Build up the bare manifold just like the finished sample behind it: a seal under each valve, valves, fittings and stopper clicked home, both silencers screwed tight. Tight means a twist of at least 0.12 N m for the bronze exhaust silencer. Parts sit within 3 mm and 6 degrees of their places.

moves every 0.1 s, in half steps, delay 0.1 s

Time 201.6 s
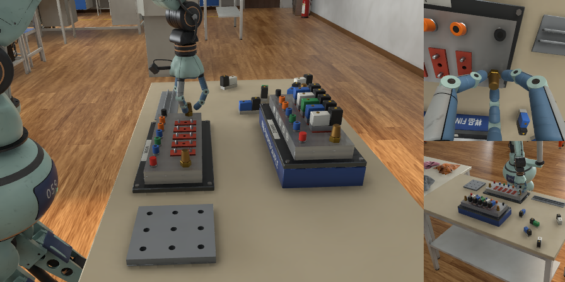C526 R478599511500600500528500596028t500478647i519511646m481511646e428476472

R500500500500396500500
R500500500498400501500
R500500500498398501500
R500500500501398502500
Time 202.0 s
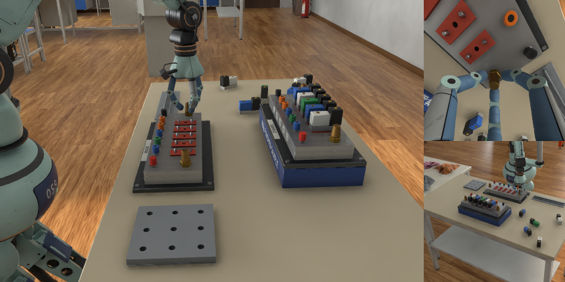C526 R478599511500600500452501587028t500478647i519511646m481511646e428476472

R500500500501400502500
R500500500500398500500
R500500500500398500500
R500500500500398500500
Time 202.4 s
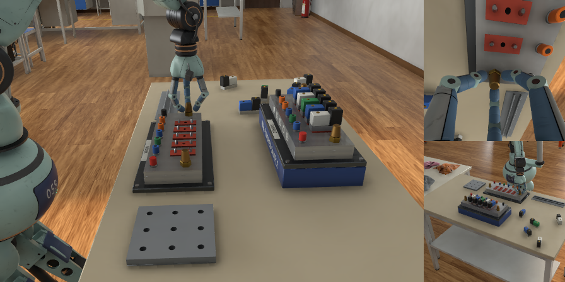C526 R478599511500600500404500528028t500478647i519511646m481511646e428476473

R500500500500400500500
R500500500500406500500
R500500500500440500500
R500500500500478500500
